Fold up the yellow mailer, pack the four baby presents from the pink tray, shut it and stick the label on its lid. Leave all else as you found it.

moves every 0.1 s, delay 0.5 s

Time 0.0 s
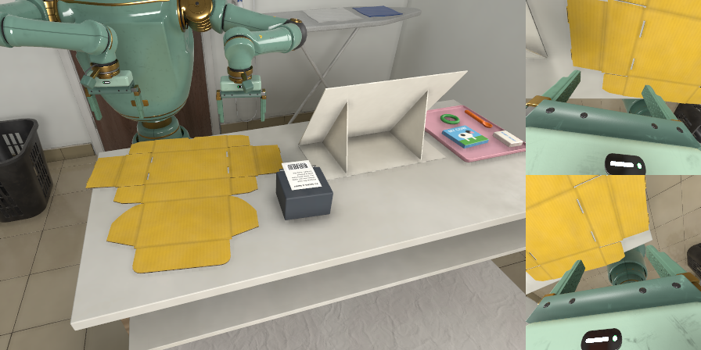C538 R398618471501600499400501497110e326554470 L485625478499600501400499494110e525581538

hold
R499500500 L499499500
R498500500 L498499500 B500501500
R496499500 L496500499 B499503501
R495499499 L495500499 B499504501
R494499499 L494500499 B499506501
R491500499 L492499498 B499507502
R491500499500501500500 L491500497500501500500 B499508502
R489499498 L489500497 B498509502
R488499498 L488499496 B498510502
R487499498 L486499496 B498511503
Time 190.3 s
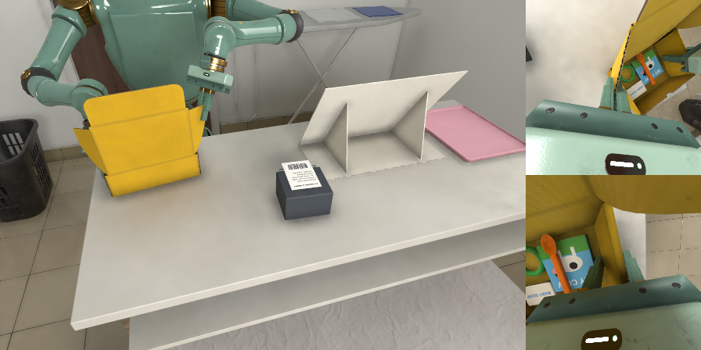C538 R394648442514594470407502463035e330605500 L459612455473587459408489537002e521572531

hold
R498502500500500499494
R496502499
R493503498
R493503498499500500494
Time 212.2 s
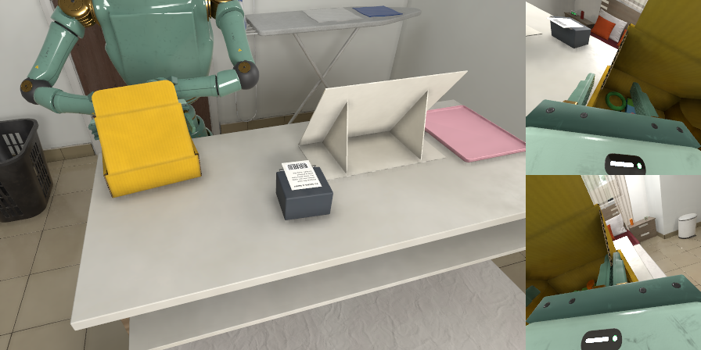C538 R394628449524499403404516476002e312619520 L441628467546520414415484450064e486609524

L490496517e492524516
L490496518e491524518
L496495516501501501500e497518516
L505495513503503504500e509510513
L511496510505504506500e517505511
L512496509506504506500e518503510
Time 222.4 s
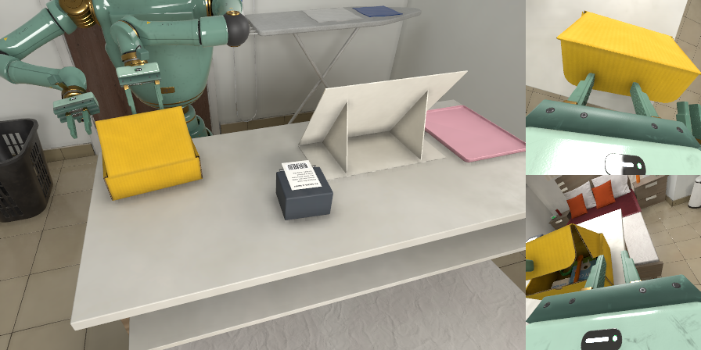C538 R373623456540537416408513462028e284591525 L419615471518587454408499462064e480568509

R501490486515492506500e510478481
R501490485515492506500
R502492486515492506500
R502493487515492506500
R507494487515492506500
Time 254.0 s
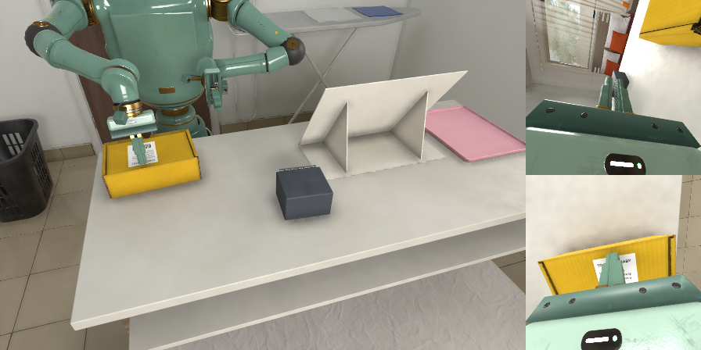C538 R419633437511596475406502465000e353569488 L467616483522514404493599513007e525597546

R496504510
R496505509
R497505509
R497505507
R498505505
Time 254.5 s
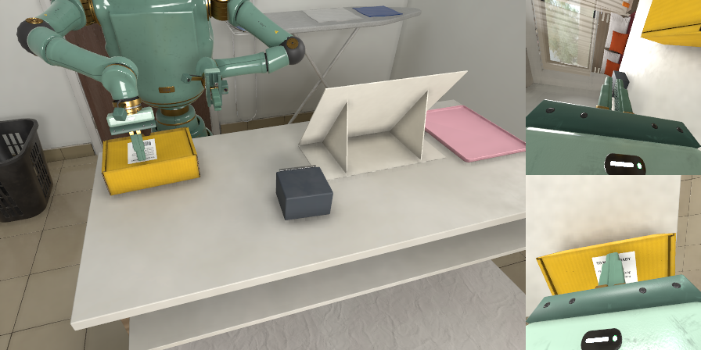C538 R417633442511596474406501465000e349567488 L467616483522514404493599513007e525597547

hold
hold
hold
R499501502
R499497502
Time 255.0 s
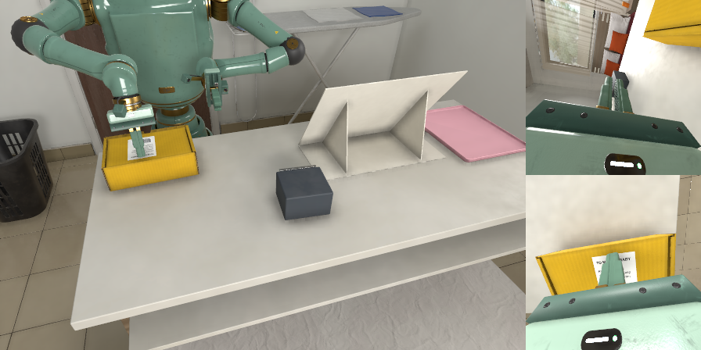C538 R416633445511596474406501465000e347566488 L467616483522514404493599513007e525597547

R499495504
R499494507
R498497509
R497501508
R498504505
R499505502
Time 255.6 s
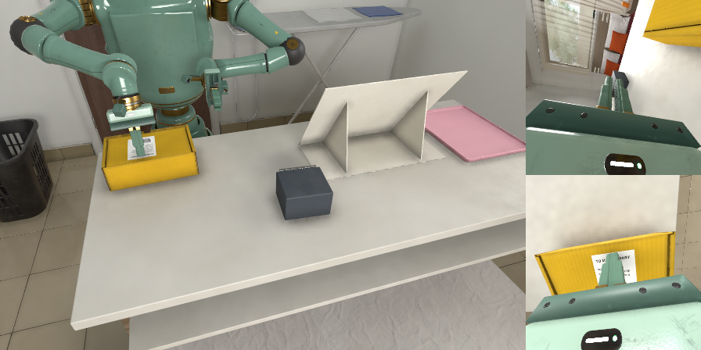C538 R416632446511596475406501465000e346565488 L467616482522514404493599513007e525597546

R500505500
R500504500
R500504500
hold
hold
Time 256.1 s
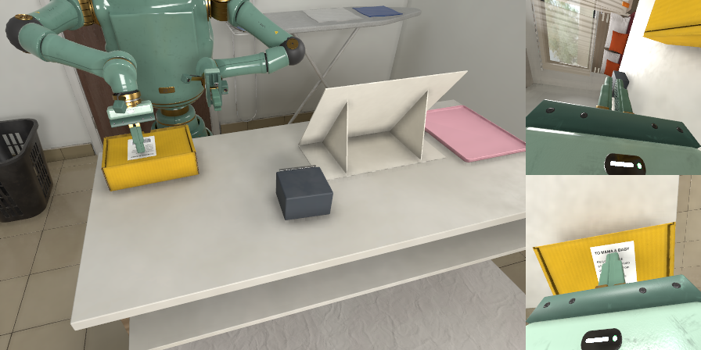C538 R415633449511596475406501465000e344565488 L467616483522514404493599513007e525597547

R500500500
R500496501
R499494504
R497494508
R497497509
R498500509
R499503506
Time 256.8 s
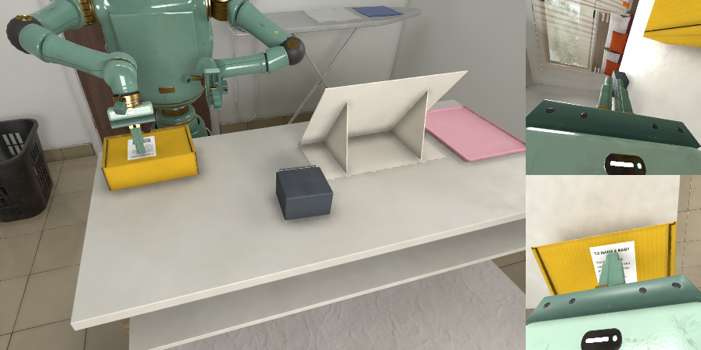C538 R415633449510596475406501465000e344565488 L467616483522514404493599513007e525597547

R500505502
R500506500
R500505500
hold
hold
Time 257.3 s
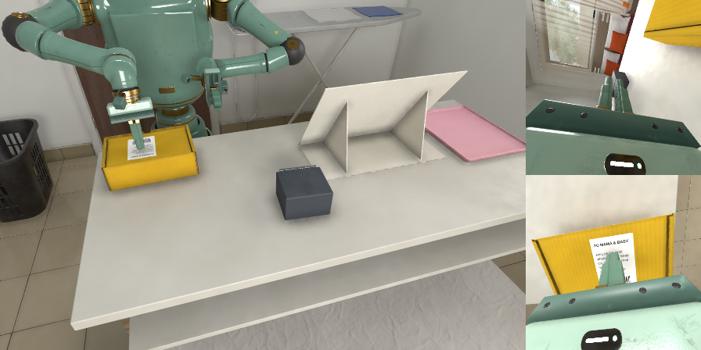C538 R414632453511596475406501465000e342564488 L467616483522514404493599513007e525597547

hold
R500499501
R500496502
R499493504
R497494508
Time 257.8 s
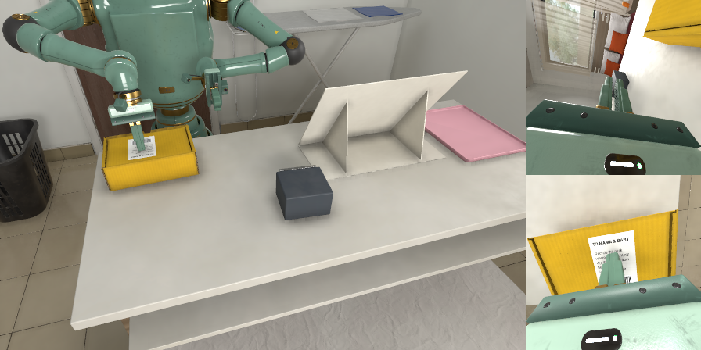C538 R414633453511596475406501465000e342565488 L467616483522514404493599513007e525597547

R496497509
R497501509
R498504506
R499506502
R500506501
R500505501
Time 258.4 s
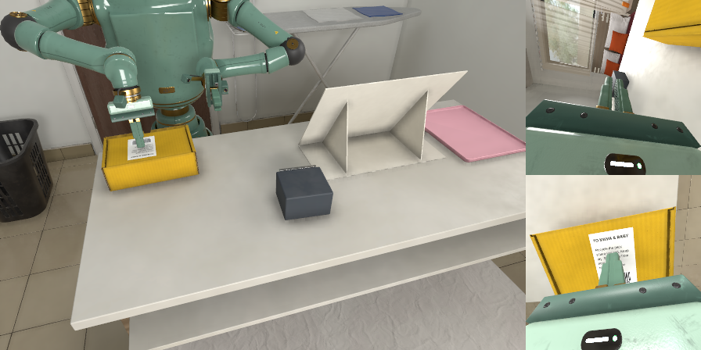C538 R413631455511596475406501465000e341563488 L467616483522514404493599513007e525597547

R500504501
hold
hold
R500500501
R500496501
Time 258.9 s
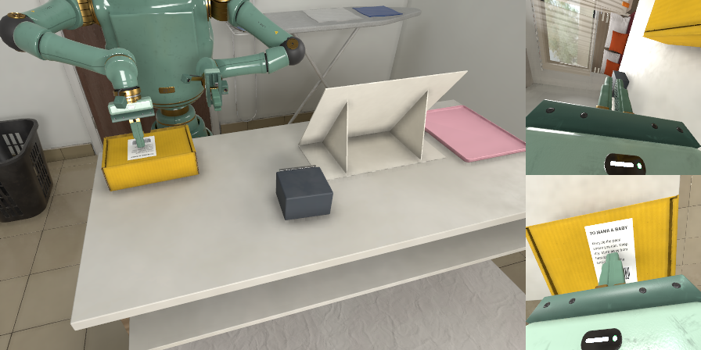C538 R413634458511596475406501465000e340564488 L467616483522514404493599513007e525597547

R498494504
R497494508
R497497510
R497501509
R498504505
R499506502
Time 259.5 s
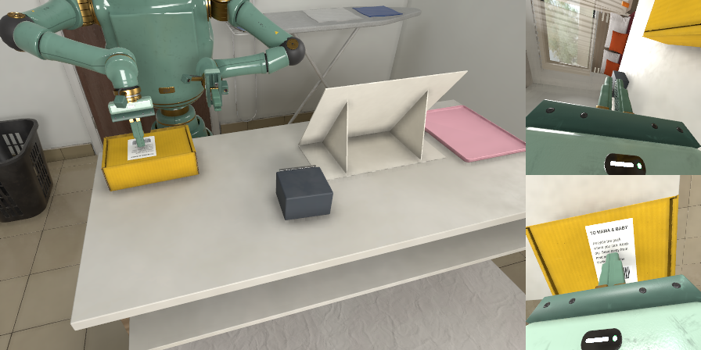C538 R412632458511596475406501465000e339563488 L467616482522514404493599513007e525597546

R500506500
R500505500
hold
hold
R499499500
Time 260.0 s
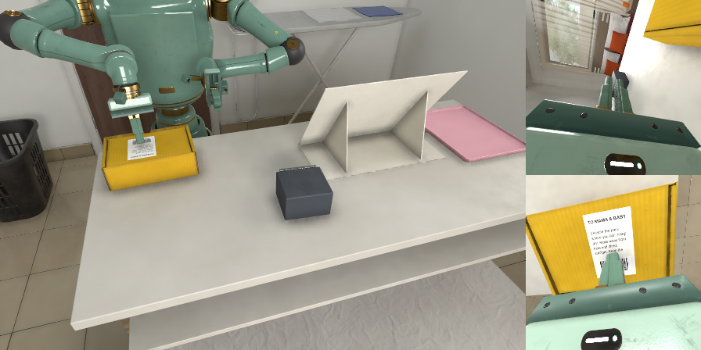C538 R411633462511596475406501465000e338563488 L467616483522514404493599513007e525597547

R499495501
R498493505
R498494509
R498497510
R498500509
R499504506
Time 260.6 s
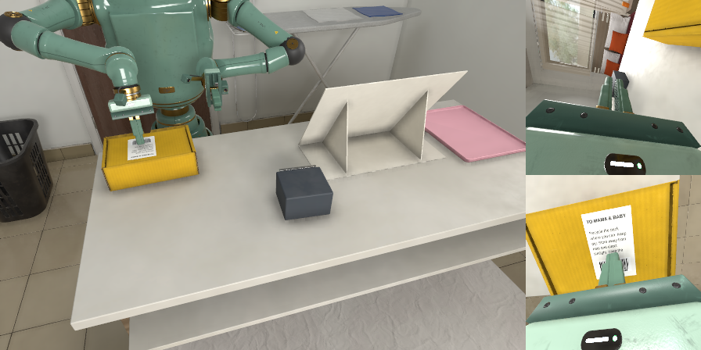C538 R411633461510596475406501465000e337563488 L467616482522514404493599513007e525597547

R499506502
R500506501
R500505500
hold
R500504500
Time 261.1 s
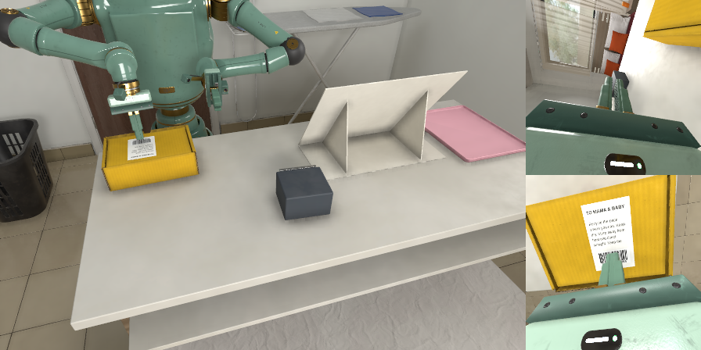C538 R410632465511596475406501465000e336561488 L467616483522514404493599513007e525597547

hold
hold
R500498500
R499492500
R499487500
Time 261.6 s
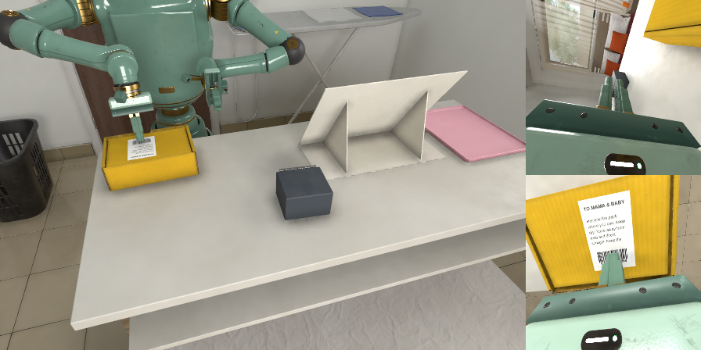C538 R410634466511596475406501465000e336563488 L467616483522514404493599513007e525597547

R499487501
R500492501
R500497500
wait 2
R497492500500500500540 L500500501500500500540
R495485500500500500540 L500500500500500500540
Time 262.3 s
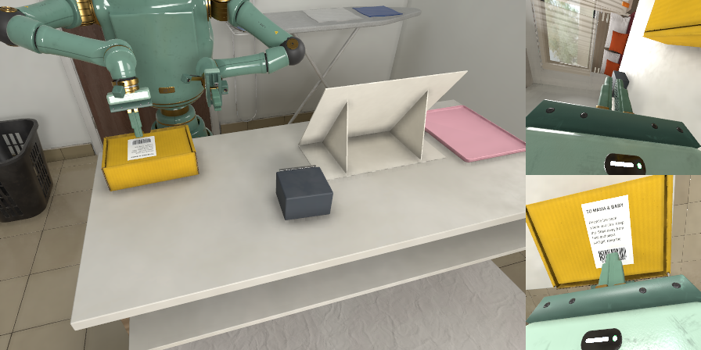C538 R410629466511596475406501465000e335560489 L467616483522514404493599513007e525597547

R493480499500500500540 L500499500500500500540
R491478499500500500540 L500499501500500500540
R489476498500500500540 L500500501500500500526
R487475497
R485476497
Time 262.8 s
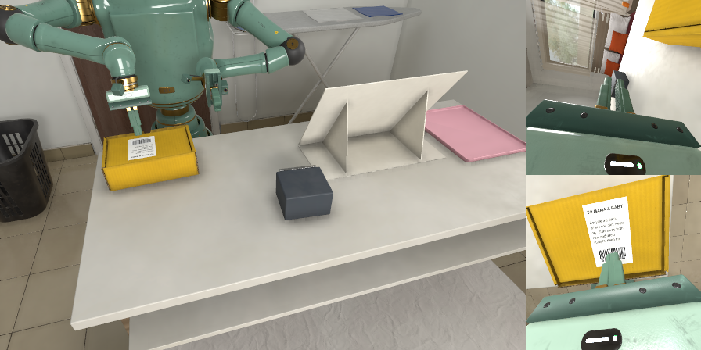C538 R409627466511596475406501465025e334558489 L467616483522514404493599513040e525597547

R483477498
R482480498
R483483497
R485486497
R487489498
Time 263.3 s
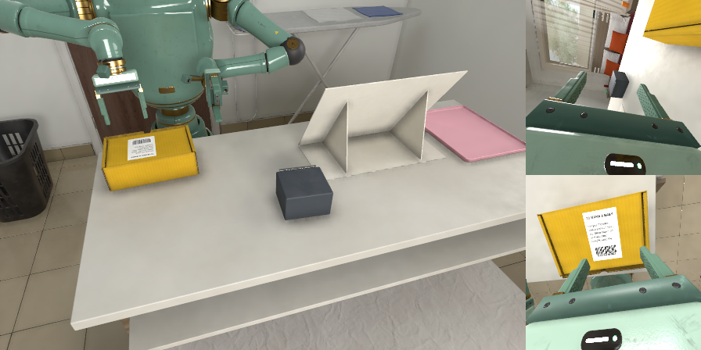C538 R403614464511596475406502465089e327550492 L467616483522514404493599513090e525597547

R493494499
R498498500
hold
hold
hold
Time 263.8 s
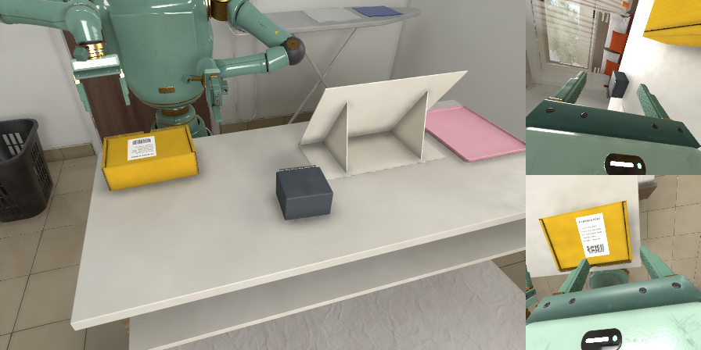C538 R394605463511596475406502465089e319547495 L467616483522514404493599513090e525597547

hold
hold
hold
hold
hold
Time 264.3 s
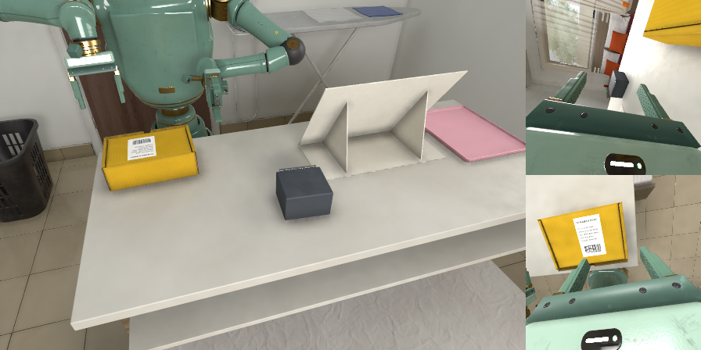C538 R393604462511596475406502465089e319546495 L467616483522515404493599513090e525597547

hold
hold
hold
hold
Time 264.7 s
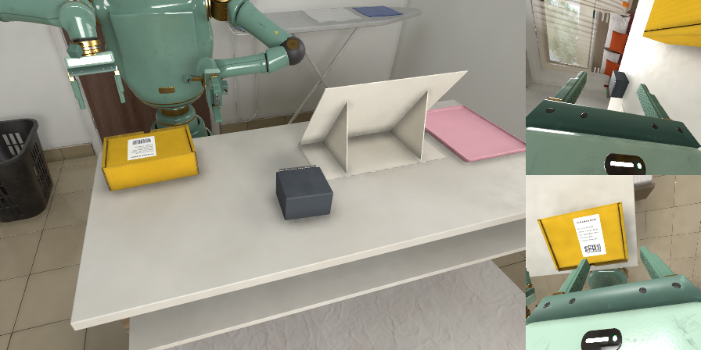C538 R393604462511596475406501465089e319546495 L467616483522515404493599513090e525597547

hold
hold
hold
hold
hold
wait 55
done
